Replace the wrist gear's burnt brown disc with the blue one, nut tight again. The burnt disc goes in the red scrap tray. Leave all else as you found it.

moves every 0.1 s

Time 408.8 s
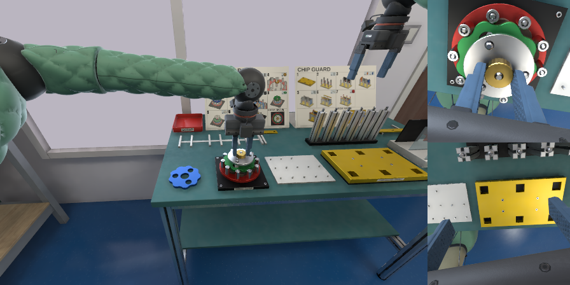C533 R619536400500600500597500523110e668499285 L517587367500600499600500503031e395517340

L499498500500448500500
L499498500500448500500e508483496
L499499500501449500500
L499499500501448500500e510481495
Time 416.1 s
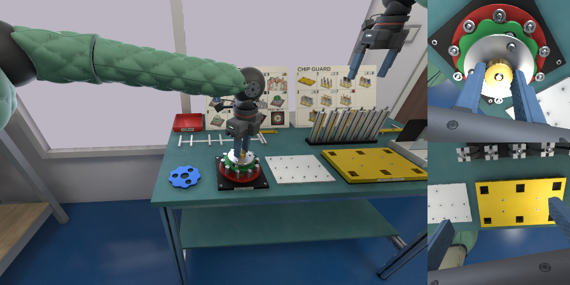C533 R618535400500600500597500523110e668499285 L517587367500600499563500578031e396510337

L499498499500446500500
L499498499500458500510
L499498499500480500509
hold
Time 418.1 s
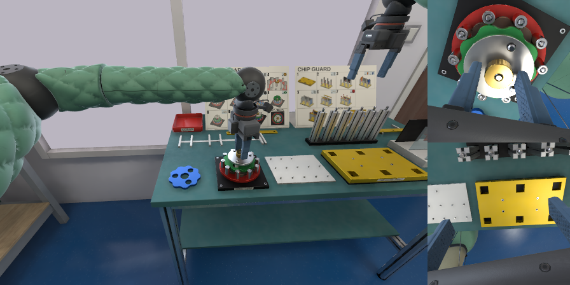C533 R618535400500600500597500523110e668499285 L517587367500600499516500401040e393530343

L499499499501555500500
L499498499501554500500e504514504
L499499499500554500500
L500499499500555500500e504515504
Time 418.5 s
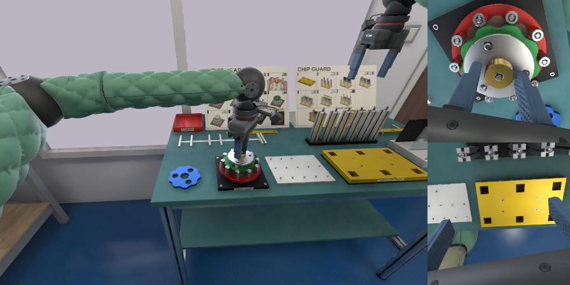C533 R618535400500600500597500523110e668499285 L517587367500600500439500421040e393535344

L500499499500555500500
L500499498501555500500e503512503
L499499498501554500500
L499498499500553500500
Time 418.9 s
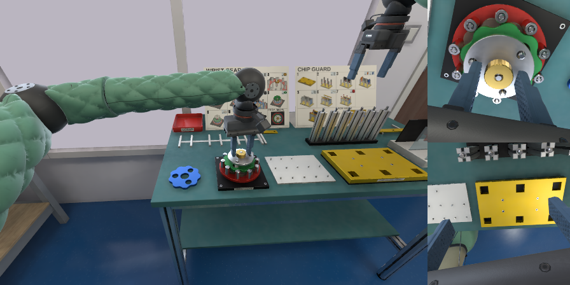C533 R618535400500600500597500523110e668499285 L517587366500600501401500490040e393540344

L499499499500554500500e504513503
L500499499500556500500
L499498499500556500500
L499499499500555500500e503511502
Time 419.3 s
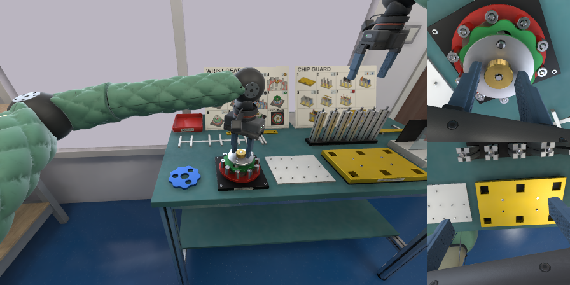C533 R618536400500600500597500523110e668499285 L517587367500600500425500567040e393544345

L499499499501555500500
L500498499501541500500
L500498498500520500500
hold
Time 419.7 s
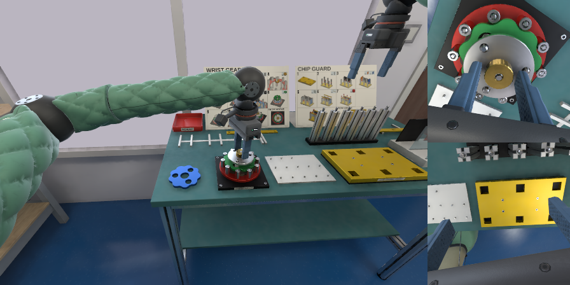C533 R618535400500600500597500523110e668499285 L517587366500600500465500594040e394546345

hold
hold
L499499499500500500479
hold
hold
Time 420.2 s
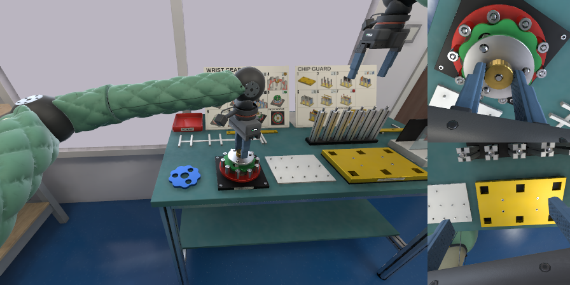C533 R618535400500600500597500523110e668499285 L517587366500600500465500594031e394546345

hold
L499498499500488500500
L499498499500466500500e503497501
L499498499500451500500
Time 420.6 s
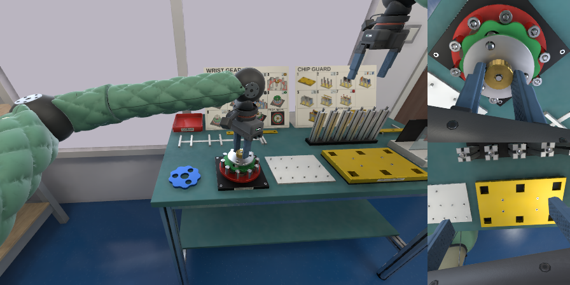C533 R618536400500600500597500523110e668499285 L517588366500600500436500577031e393546345

L499498499500446500500e502493500
L499498499500446500500
L499498499500445500500e503493500
L499498499500444500500
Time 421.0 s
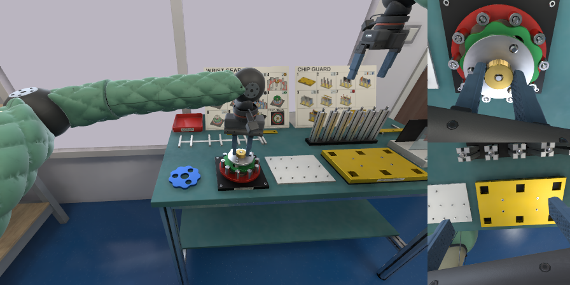C533 R618536400500600500597500523110e668499285 L517587367500600500400500506031e393542345

L499498499500446500500e503493500
L499498499500446500500
L499498499501447500500e504491500
L499498499501446500500
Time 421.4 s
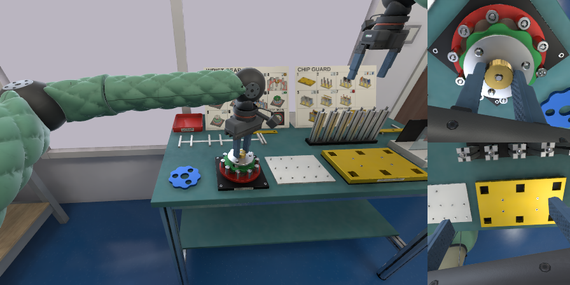C533 R618536400500600500597500523110e668499285 L517588367500600500427500432031e393538344

L499498499500446500500e503489499
L499498499500445500500
L499498499500445500500
L499498499500445500500e504489499
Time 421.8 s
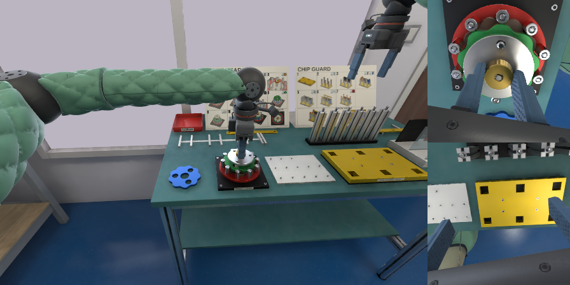C533 R618535400500600500597500523110e668499285 L517587367500600500501500400031e393533343

L499498499500446500500
L499498499500446500500e505488499
L499498499500446500500
L499498499500446500500e505487498
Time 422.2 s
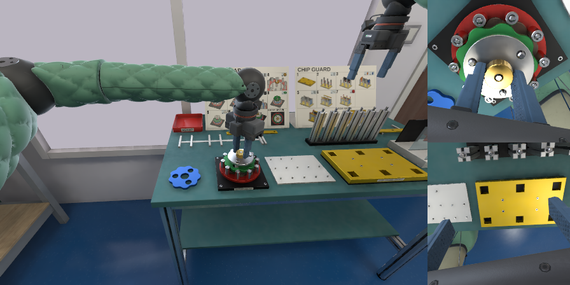C533 R618536400500600500597500523110e668499285 L517587367500600500573500431031e393526342

L499498499500445500500
L499498499500445500500
L499498499500445500500e506486498
L499498499500446500500
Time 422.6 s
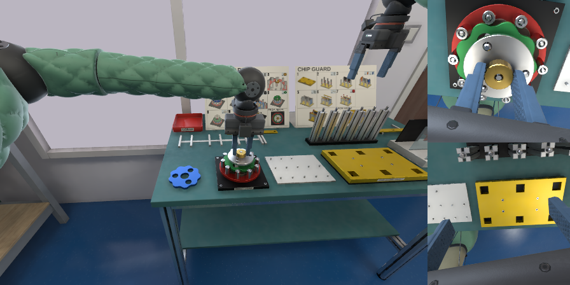C533 R618535400500600500597500523110e668499285 L517587367500600499600500506031e394519340

L499498499500445500500e507484497
L499498499500445500500
L499498499500445500500e509482496
L499498499500445500500
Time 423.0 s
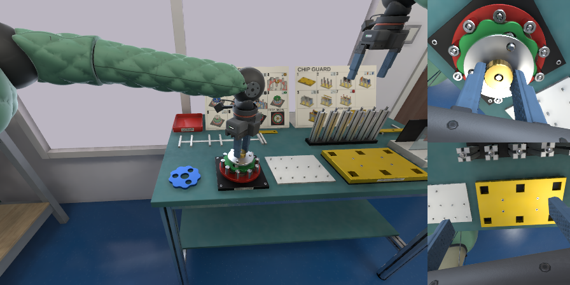C533 R618536400500600500597500523110e668499285 L517587367500600499563500578031e396511337

L499498499500446500500e510480495
L499498499500458500510
L499498499500478500509
hold
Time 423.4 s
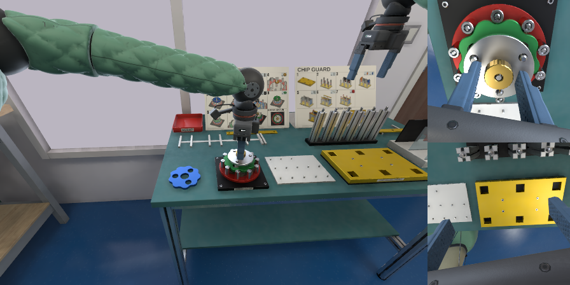C533 R618536400500600500597500523110e668499285 L517587367501600499519501598040e397504335

hold
L500498499501513501500
L500498498501534501500
L500499498500549500500e499525510
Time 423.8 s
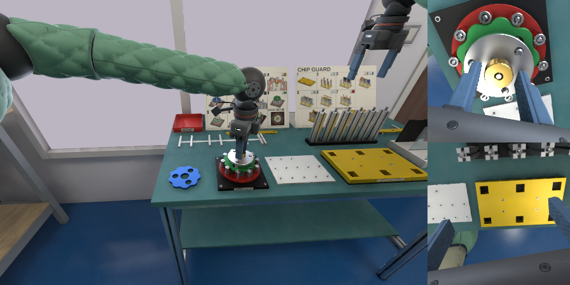C533 R618536400500600500597500523110e668499285 L517587367500600500550500587040e397506336

L498500499500554500500
L499499499500555500500e499525509
L499499499500555500500
L499499499500554500500e501522508
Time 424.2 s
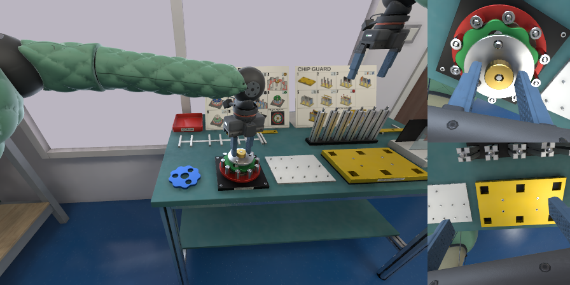C533 R618535400500600500597500523110e668499285 L517587367500600499598500522040e395516339

L499498499500554500500
L500499499500553500500
L500499499500554500500e503520507
L499499499500554500500
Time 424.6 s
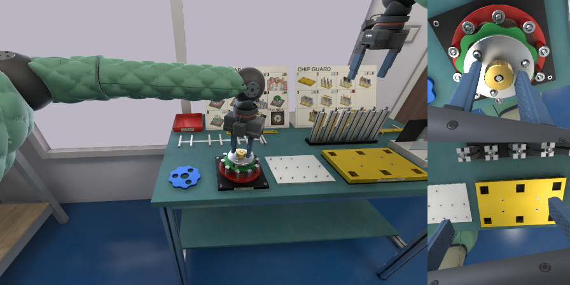C533 R618536400500600500597500523110e668499285 L517587367500600499583500444040e394524341

L499498499501555500500e503516505
L499500499501554500500
L500498498500555500500
L500499498500555501500e503517505
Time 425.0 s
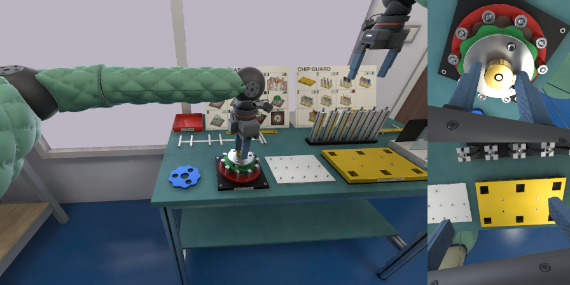C533 R618535400500600500597500523110e668499285 L517587367500600500516500401040e393530343

L499499499501555500500
L499498499500555500500e503515504
L499499499500555500500
L500499499501554500500e505514504
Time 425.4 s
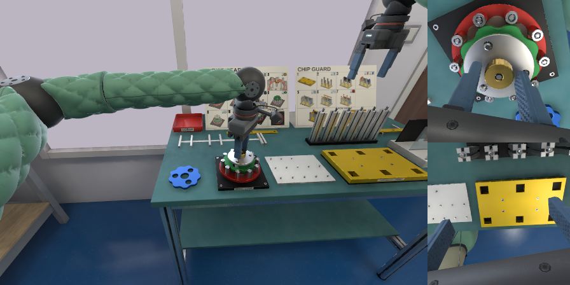C533 R618535400500600500597500523110e668499285 L517587367500600500439500421040e393535344

L500499499501555500500
L500499499500555500500e503512503
L499499499500555500500
L499498499500553500500
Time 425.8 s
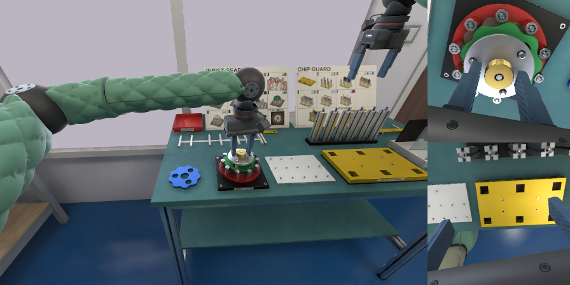C533 R618535400500600500597500523110e668499285 L517587367500600500400500491040e393540344

L499499498500554500500e504513503
L499499498501554500500
L499498499501554500500
L500499499500555500500e505513503
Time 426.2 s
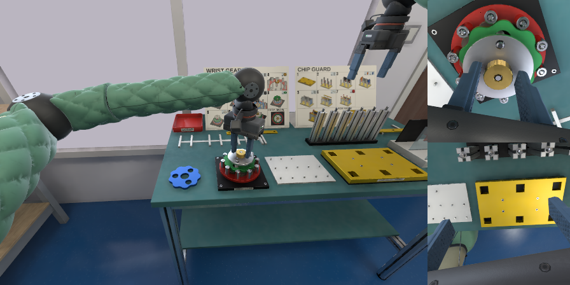C533 R618536400500600500597500523110e668499285 L517587367500600500424500565040e393545345

L500499499500554500500
L499499499500543500500
L499499499500521500500
hold
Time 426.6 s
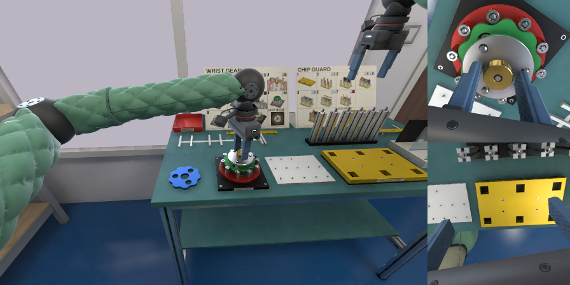C533 R618536400500600500597500523110e668499285 L517588367500600500465500594040e394548345

hold
L499498498500500500479
hold
hold
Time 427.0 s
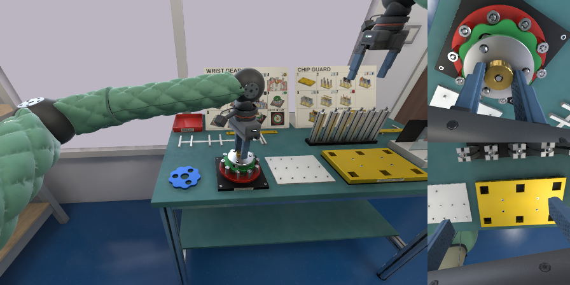C533 R618536400500600500597500523110e668499285 L517588366500600500465500594031e394548345

hold
L500499499500496500500e504499501
L500499499500477500500e502495500
L500499499500457500500
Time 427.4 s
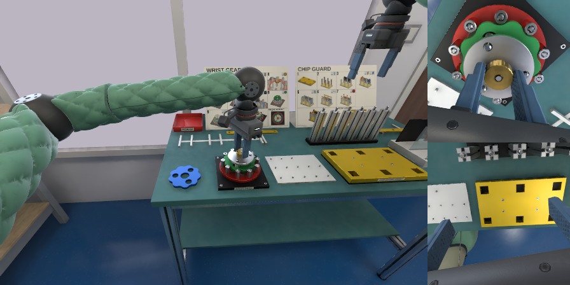C533 R619535400500600500597500523110e668498285 L517587367500600500444500583031e394545345

L499499499500448500500
L499499499501445500500
L499499499500445500500e502492500
L499499500500444500500
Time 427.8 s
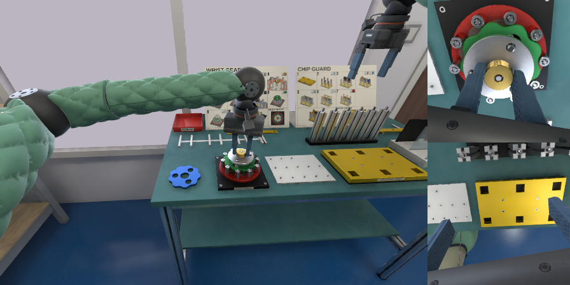C533 R618535400500600500597500523110e668499285 L517587366500600500401500516031e393543345

L499499500500446500500
L499499500501446500500e503493500
L499499500501446500500
L499499500500445500500e504491500
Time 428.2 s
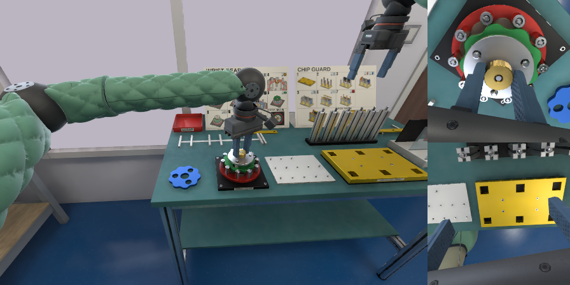C533 R618536400500600500597500523110e668499285 L517587367500600500420500440031e393539344

L499499499500445500500
L499499499500445500500e504488499
L499498499500445500500
L499498499500445500500
